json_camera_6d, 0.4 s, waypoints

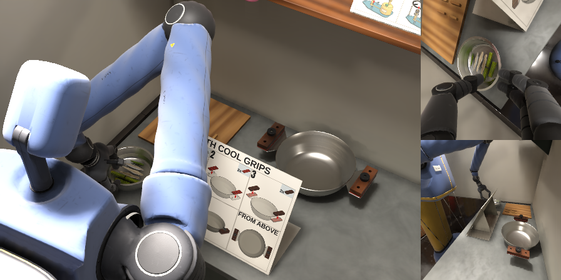R -293 101 1900, 21 30 93, -16 95 -26, 28, tips 0 -26 176, 15 25 178, -15 24 178. Base. Camera 1549, -1 -68 -73
{"arm": {"position": [-0.293, 0.101, 1.900], "rotation": [0.965, 0.097, -0.244, -0.163, 0.951, -0.265], "gripper": 0.028, "thumb": [0.000, -0.026, 0.176], "index": [0.015, 0.025, 0.178], "middle": [-0.015, 0.024, 0.178]}, "base": [0.000, 0.000, 0.000]}

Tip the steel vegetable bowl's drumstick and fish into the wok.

{"arm": {"position": [-0.296, 0.107, 1.896], "rotation": [0.934, 0.231, -0.274, -0.301, 0.921, -0.248], "gripper": 0.028, "thumb": [0.000, -0.025, 0.177], "index": [0.015, 0.025, 0.178], "middle": [-0.015, 0.025, 0.178]}, "base": [0.000, 0.000, 0.000]}
